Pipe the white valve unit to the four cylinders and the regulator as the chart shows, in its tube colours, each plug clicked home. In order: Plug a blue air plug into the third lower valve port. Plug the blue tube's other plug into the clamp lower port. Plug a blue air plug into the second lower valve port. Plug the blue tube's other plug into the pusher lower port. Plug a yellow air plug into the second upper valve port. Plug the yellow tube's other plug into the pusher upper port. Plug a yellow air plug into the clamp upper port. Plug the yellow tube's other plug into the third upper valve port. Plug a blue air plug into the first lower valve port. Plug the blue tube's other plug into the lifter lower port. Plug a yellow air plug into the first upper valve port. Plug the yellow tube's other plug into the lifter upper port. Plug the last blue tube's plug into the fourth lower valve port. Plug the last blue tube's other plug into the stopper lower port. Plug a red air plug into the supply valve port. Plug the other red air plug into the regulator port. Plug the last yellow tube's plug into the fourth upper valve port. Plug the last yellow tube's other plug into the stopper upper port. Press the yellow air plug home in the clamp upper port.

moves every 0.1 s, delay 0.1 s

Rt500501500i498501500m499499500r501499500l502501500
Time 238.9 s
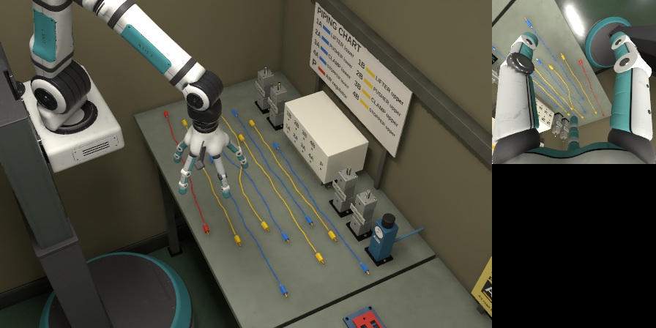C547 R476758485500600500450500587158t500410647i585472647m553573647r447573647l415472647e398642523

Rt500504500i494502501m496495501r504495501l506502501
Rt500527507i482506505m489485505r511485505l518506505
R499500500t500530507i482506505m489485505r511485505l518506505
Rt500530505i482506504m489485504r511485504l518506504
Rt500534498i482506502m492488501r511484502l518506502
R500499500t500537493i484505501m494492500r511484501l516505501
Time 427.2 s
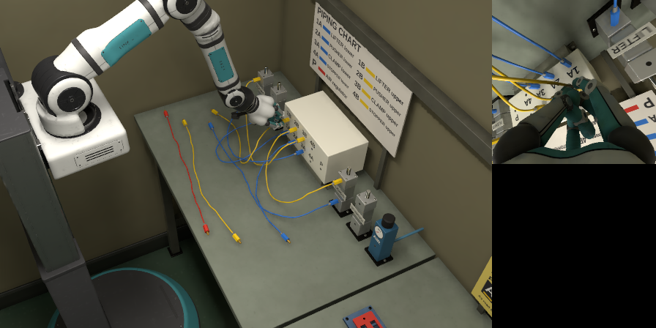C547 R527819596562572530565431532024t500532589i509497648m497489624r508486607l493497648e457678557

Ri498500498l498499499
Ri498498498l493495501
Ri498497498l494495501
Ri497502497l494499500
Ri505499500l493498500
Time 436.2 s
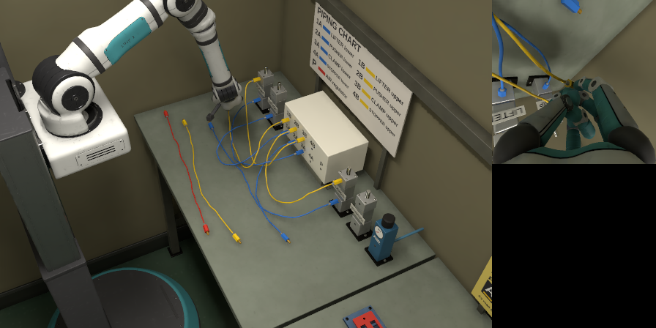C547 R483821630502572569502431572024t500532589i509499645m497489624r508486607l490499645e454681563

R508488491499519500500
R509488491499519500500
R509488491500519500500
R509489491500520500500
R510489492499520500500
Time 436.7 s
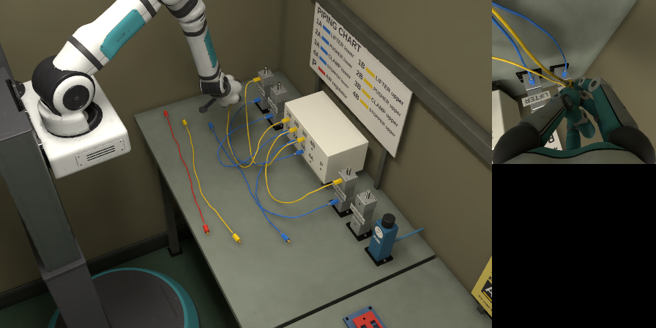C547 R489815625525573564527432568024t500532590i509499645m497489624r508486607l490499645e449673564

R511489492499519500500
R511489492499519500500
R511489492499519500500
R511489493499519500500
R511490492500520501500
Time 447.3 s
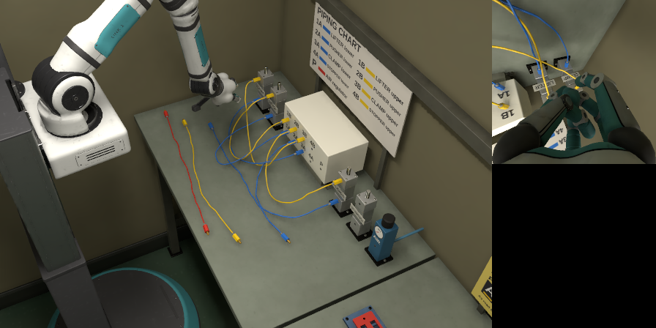C547 R484807617525570566525429566024t500532590i516495646m497489624r508486607l485495647e446664558

R483512498501481500500
R484515498501481500500
R485516498500481500500
R487518498500481500500
R489518498501481501500
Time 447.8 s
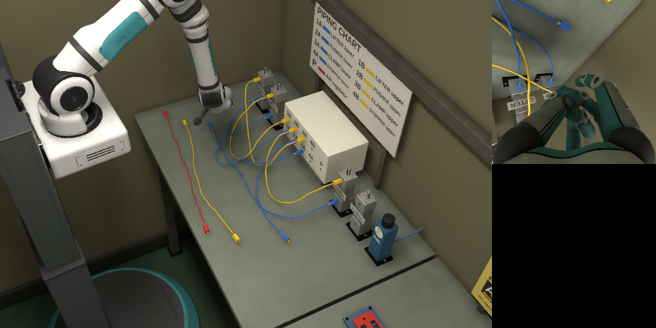C547 R475815617501570571500429570024t500532589i516495646m497489624r508486607l485495647e453671557

R491520498501480501500
R492522498500481500500
R493527499500483500500
R493532499500486500500
R495532499500492500500
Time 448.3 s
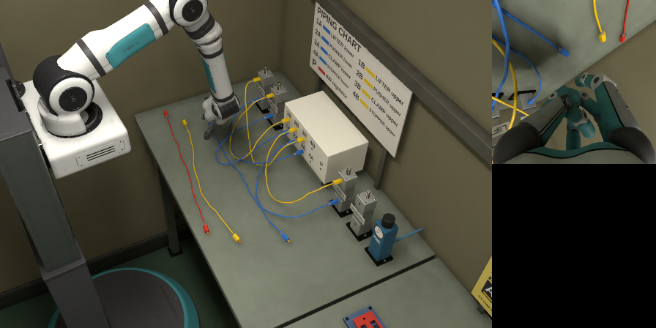C547 R470828617477570568477428566024t500532590i516495646m497489624r508486607l485495647e459684558

R497525499
R499513499
R499504498
hold
hold
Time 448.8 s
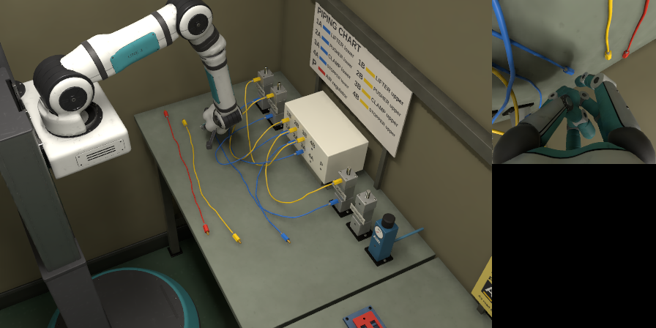C547 R468837617474570567475428565024t500532589i516495646m497489624r508486607l485495647e462695559

hold
hold
R500498499
R500498500
hold
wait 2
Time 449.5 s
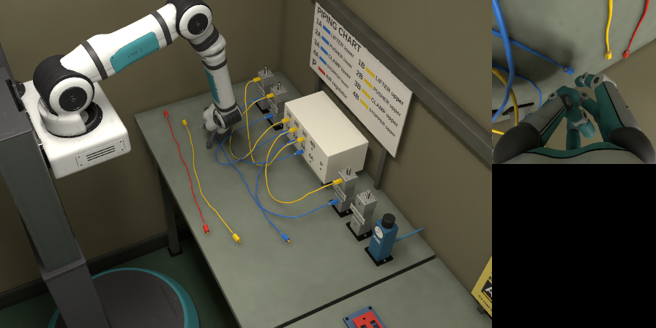C547 R469837617474570567475428565024t500532589i516495646m497489624r508486607l485495647e462695560

hold
R498502505
R496506511
R495512512500501500500
R496517508
R498516504501501500500
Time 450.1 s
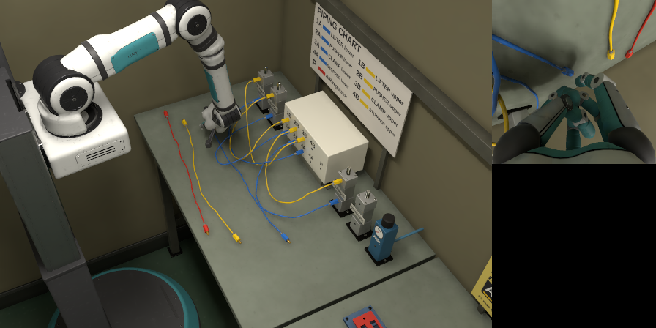C547 R467840621474570567475428565024t500532590i516495646m497489624r508486607l485495647e461698562

R499512500
R500506499
hold
hold
hold
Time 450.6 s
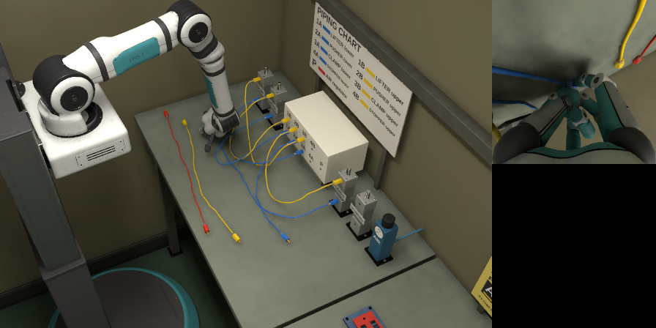C547 R467846622475569568476428565024t500532589i516495646m497489624r508486607l485495647e461704564

Ri488504495l512504495
hold
Ri488504495l512504494
Ri487503493l514503492
Ri486502492
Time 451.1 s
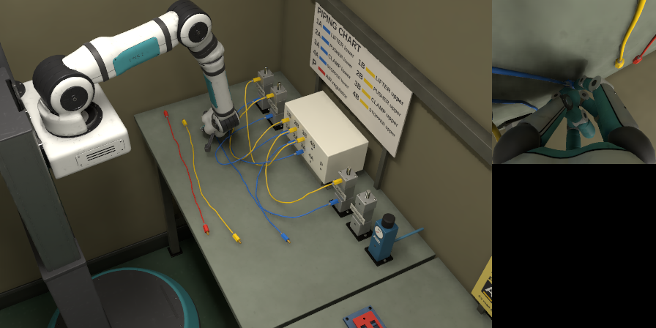C547 R467846622475569568476428565024t500532590i510498645m497489624r508486607l490498645e461704564

Ri487501492
hold
hold
hold
R494491495
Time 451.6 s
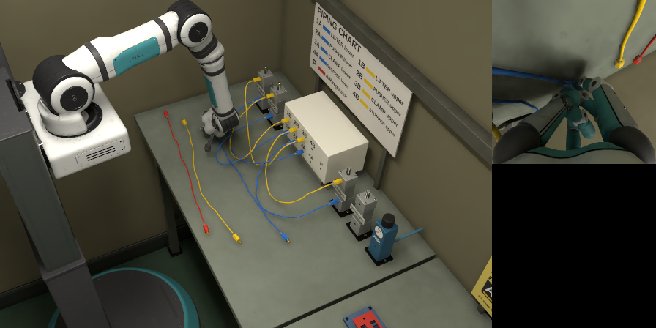C547 R467846622475569568476428565024t500532589i510499645m497489624r508486607l490499645e461704564

R487484491
R478479483
R471478474500501500500
R470478465500505500500
R472479459500509500500
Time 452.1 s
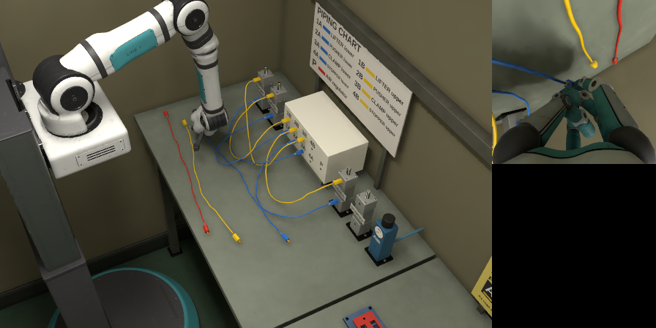C547 R457837614476569568476428565024t500532590i510499645m497489624r508486607l490499645e460694562

R479481454499514501500
R486483452499517501500
R496485451499519500500
R505487451499519500500
R513489453499519500500
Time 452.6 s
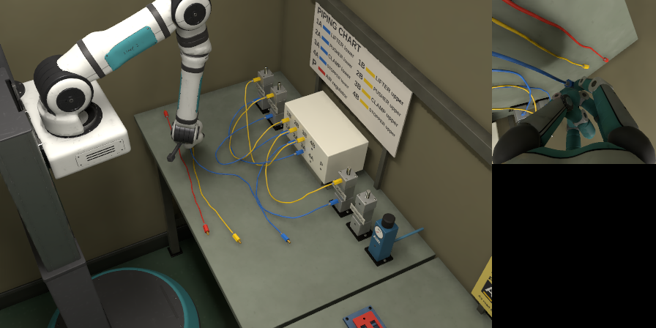C547 R451828589497571571497429571024t500532589i510499645m497489624r508486607l490499645e462683552

R520490456499519500500
R526491459499519500500
R531492462499520500500
R536493466499520500500
R538495470499519501500
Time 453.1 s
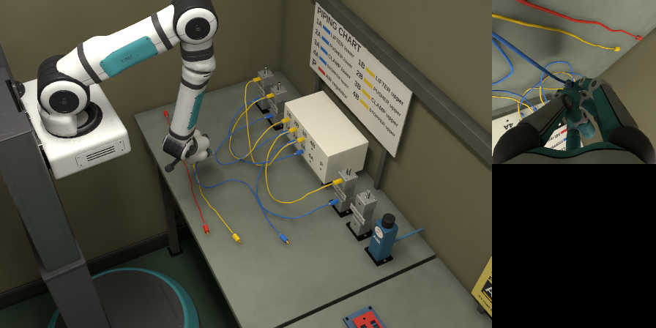C547 R465823568521572566522430568024t500532589i510499645m497489624r508486607l490499645e469679531

R541496473499519501500
R543497476498520500500
R544497480498520500500
R545498484499519501500
R547499487499519501500
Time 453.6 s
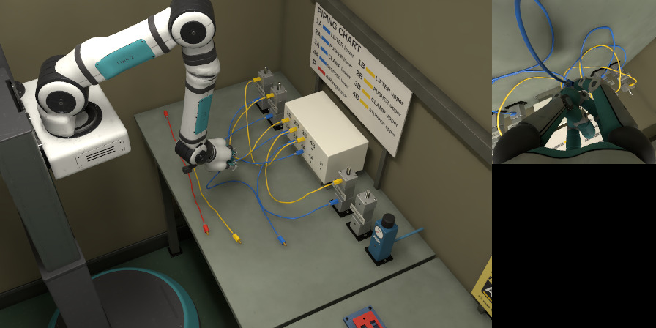C547 R488822555541574554546432558024t500532589i510499645m497489624r508486607l490499645e469675522

R548499490499520500500
R549500494499520500500
R550501498499519501500
R551501502499517501500
R552501505499514500500
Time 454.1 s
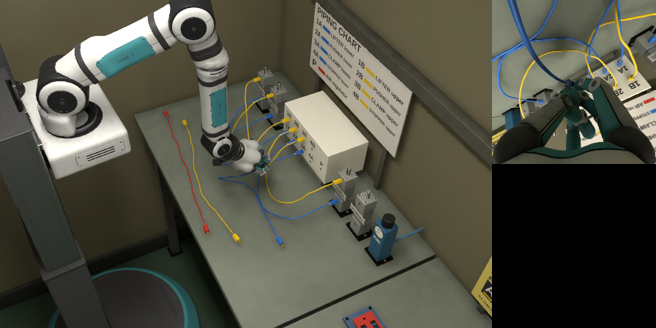C547 R515823551556575536564434539024t500532589i510499645m497489624r508486607l490499645e468674525

R550502509499508500500
R546502511499504500500
R538501511
R527501510
R514499506
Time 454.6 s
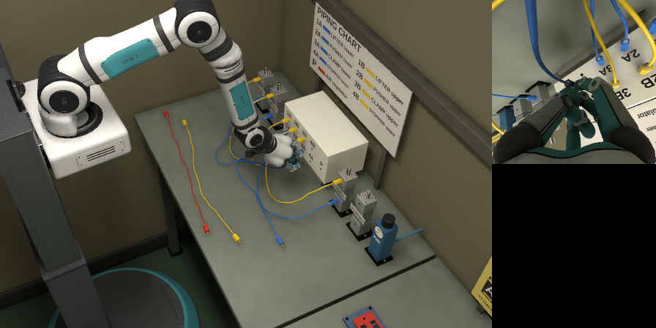C547 R540824556559576529568434533024t500532590i510499645m497489624r508486607l490499645e470680530

hold
hold
hold
hold
hold
